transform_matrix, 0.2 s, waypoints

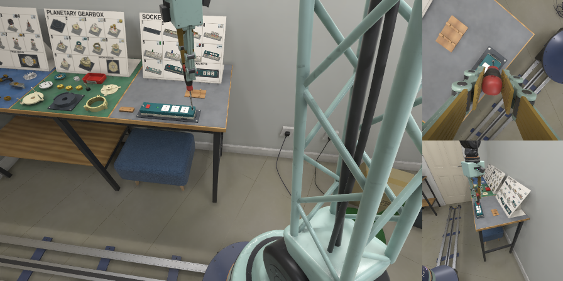R 679 60 216, 0 0 -100, -100 -7 0, 31. Base. Camera 53 186 591, 61 -20 -77, -32 -95 0
matrix: 0.071 -0.997 -0.002 0.679 -0.997 -0.071 -0.002 0.060 0.002 0.002 -1.000 0.216; gripper: 0.031
base: 0.000 0.000 0.000

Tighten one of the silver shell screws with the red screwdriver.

matrix: -0.289 -0.957 -0.002 0.678 -0.957 0.289 -0.001 0.059 0.002 0.002 -1.000 0.214; gripper: 0.022
